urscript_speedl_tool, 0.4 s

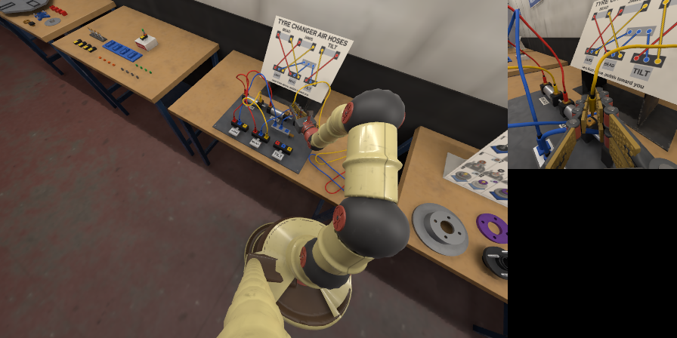R 220 713 701, -26 19 95, 96 -4 27, 12. Base. Camera 858, 0 91 42, 100 0 0

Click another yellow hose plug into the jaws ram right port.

speedl(in_tool([-0.057, -0.013, 0.047, -0.02, 0.00, -0.02]), a=5)
rq_move(255)
set_base([0.000, 0.000, 0.000])
